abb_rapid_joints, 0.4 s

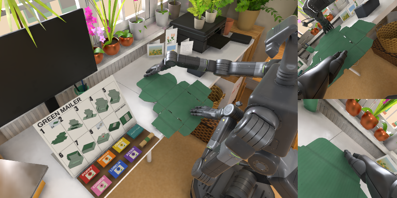R joints 75 6 -52 56 27 -71 37, 715 -57 777, 0 0 -100, 100 2 0, 0, tips 64 96 79, 23 81 105, 5 84 111, -13 78 106, -32 69 91. L joints 25 14 -74 135 -21 -107 58, 295 -11 712, 10 -2 -99, -98 14 -10, 28, tips 55 -104 74, 26 -143 97, 4 -151 106, -18 -145 98, -40 -123 85. Torso joints 180. Base. Camera 52 760 1609, 48 -54 -69, -76 -65 -2
T_ROB_R: MoveAbsJ [74.7,6.0,-51.8,55.7,27.1,-71.1,37.4], vmax, fine, tool0;
T_ROB_R: g_MoveTo 0.0;
T_ROB_R: Set_thumb [63.7,96.3,78.8];
T_ROB_R: Set_index [23.4,80.9,104.8];
T_ROB_R: Set_middle [4.7,84.0,110.9];
T_ROB_R: Set_ring [-13.2,78.3,105.6];
T_ROB_R: Set_little [-31.7,68.9,91.4];
T_ROB_L: MoveAbsJ [25.3,13.8,-73.7,134.9,-21.2,-107.0,58.4], vmax, fine, tool0;
T_ROB_L: g_MoveTo 27.9;
T_ROB_L: Set_thumb [55.1,-103.9,74.1];
T_ROB_L: Set_index [26.3,-143.1,97.1];
T_ROB_L: Set_middle [4.4,-150.5,105.8];
T_ROB_L: Set_ring [-17.8,-144.6,97.7];
T_ROB_L: Set_little [-39.6,-123.1,85.3];
Set_torso [180.3];
Set_base [0.0,0.0,0.0];

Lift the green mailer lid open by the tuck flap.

T_ROB_R: MoveAbsJ [74.3,6.4,-51.9,57.3,27.1,-72.0,37.8], vmax, fine, tool0;
T_ROB_R: Set_thumb [64.7,95.4,80.7];
T_ROB_R: Set_index [22.5,80.1,104.8];
T_ROB_R: Set_middle [4.6,84.5,111.5];
T_ROB_R: Set_ring [-13.3,78.1,105.5];
T_ROB_R: Set_little [-31.7,68.8,91.4];
T_ROB_L: MoveAbsJ [25.3,13.7,-73.2,134.7,-20.2,-107.2,58.2], vmax, fine, tool0;
T_ROB_L: g_MoveTo 27.0;
T_ROB_L: Set_thumb [55.6,-103.9,73.6];
T_ROB_L: Set_index [26.2,-142.4,97.1];
T_ROB_L: Set_middle [4.5,-151.5,103.4];
T_ROB_L: Set_ring [-17.8,-144.7,97.6];
T_ROB_L: Set_little [-39.5,-123.2,85.5];
